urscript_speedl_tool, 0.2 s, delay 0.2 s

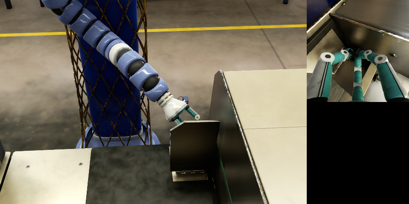R 149 896 858, 67 50 -55, 20 -84 -51, 12, tips 0 -21 147, 8 5 147, -9 5 147. Camera 1869, 0 66 75, 100 1 0

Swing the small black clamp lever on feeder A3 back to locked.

speedl(in_tool([-0.008, 0.052, 0.013, 0.00, -0.02, 0.65]), a=5)
rq_move(255)
set_thumb([0.000, 0.017, -0.010])
set_index([-0.013, -0.006, -0.017])
set_middle([0.008, -0.007, -0.017])
